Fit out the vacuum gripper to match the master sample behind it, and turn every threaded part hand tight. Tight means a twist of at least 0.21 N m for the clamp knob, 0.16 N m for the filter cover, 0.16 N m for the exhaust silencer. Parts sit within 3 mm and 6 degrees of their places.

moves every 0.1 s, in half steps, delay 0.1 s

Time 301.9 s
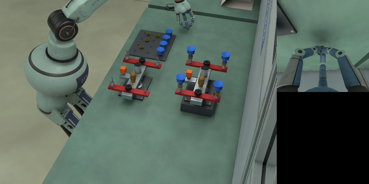C542 R570795725530593479578488561008t500485645i505502644m486508646e482708695

R496508507463488510500
R499508506467490507500
R499508506471492508500
R497508505478494507500
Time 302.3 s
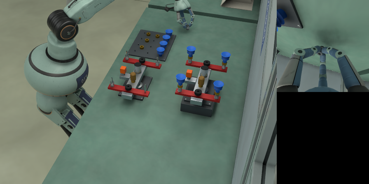C542 R569796726527586458572510568008t500485646i505502645m486508646e484721704

R497506505487496504500
R499504502t499509496i501500500m509489494
R500504500t499509496
Rt499510495
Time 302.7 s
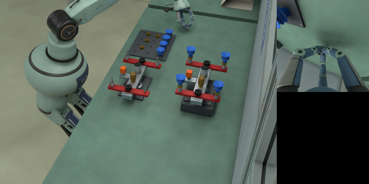C542 R569798726526583451570518569008t500484646i505502645m486508646e484725707

Rt499511494
hold
hold
R499502502507498504500
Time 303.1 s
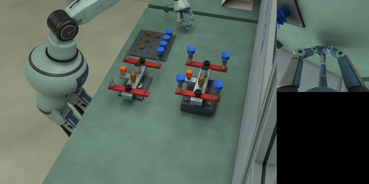C542 R569798726526583451571518569009t500485645i506502645m486508646e484725707

R497506501513498505500
R496508500512500504500
R497506501507500504500
R499504502505500503500
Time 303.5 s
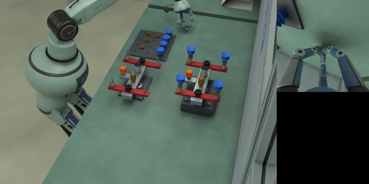C542 R568799727524587457570515570009t500485645i506502645m486508646e485722704

hold
hold
Rt499507496m508492495
Rt500503499m503497499
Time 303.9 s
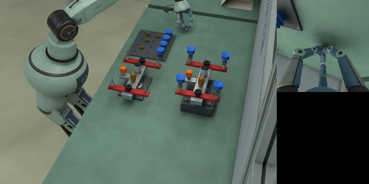C542 R568799727523588459570515570009t500485645i506502645m486508646e485722704

Rt500499500i501501500m499500500
Rt500497500i503502500m497501500
Rt500495500i505503500m495502500
Rt500492500i512508501m493503500
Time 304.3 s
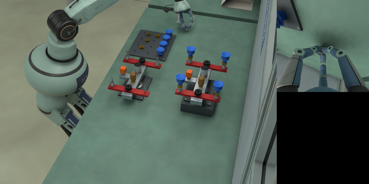C542 R568799727523588459570515570013t500482646i507503645m484510646e485722704

Rt500493501i511507501m495503500
Rt500498501i509506501m498501500
Ri505503501
R500498500t500501500
